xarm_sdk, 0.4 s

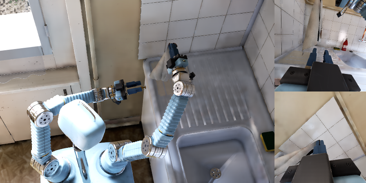R 307 -481 1242, 100 1 3, -3 -48 88, 2. L 289 -333 962, -4 -98 21, -100 4 -2, 26. Camera -719 -84 2672, 49 -12 -86, -18 -98 3
right.set_servo_cartesian([306.8, -481.1, 1241.6, 87.8, -28.5, 91.4])
right.set_gripper_position(17)
left.set_servo_cartesian([289.4, -333.4, 962.0, -4.1, -77.7, 91.7])
left.set_gripper_position(239)

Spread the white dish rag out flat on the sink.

right.set_servo_cartesian([305.5, -474.8, 1248.3, 88.3, -28.5, 81.0])
right.set_gripper_position(0)
left.set_servo_cartesian([289.7, -372.0, 970.7, -4.1, -70.6, 93.5])
